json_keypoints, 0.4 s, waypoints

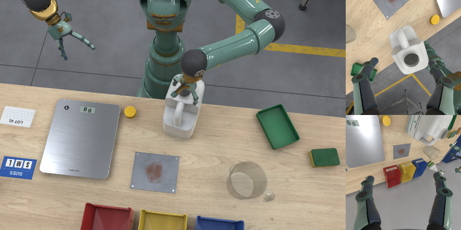R 354 -200 1309, 36 46 -81, -17 89 43, 83, tips 0 -50 96, 0 49 97. L 409 107 1225, 2 -9 -100, -64 -77 5, 74, tips 0 43 97, 0 -42 97. Camera 790 113 2046, -35 -4 -94, -11 99 0
{"right": {"points": [311.2, -256.2, 1406.3, 363.2, -246.2, 1286.9, 345.7, -154.8, 1331.5], "thumb": [0.0, -49.5, 96.4], "index": [0.0, 49.0, 96.9]}, "left": {"points": [406.8, 117.3, 1344.2, 379.3, 70.6, 1227.2, 439.1, 143.0, 1222.1], "thumb": [0.0, 43.0, 96.8], "index": [0.0, -41.8, 97.1]}}

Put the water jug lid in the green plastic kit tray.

{"right": {"points": [310.2, -261.8, 1403.8, 363.7, -248.9, 1285.3, 344.8, -158.6, 1331.5]}, "left": {"points": [389.8, -2.5, 1257.1, 350.5, -21.3, 1135.6, 438.4, 15.0, 1138.8], "thumb": [0.0, 43.3, 96.7], "index": [0.0, -42.8, 96.8]}}
